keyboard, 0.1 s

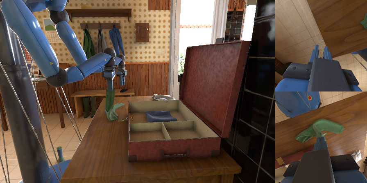R -183 221 974, -6 98 17, 6 -17 98, 3. L -148 266 1358, 0 100 0, -50 0 -87, 20. Base. Camera 388, -1 24 97, 100 2 0

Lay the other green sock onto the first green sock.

R> f6 w7 e2 z2
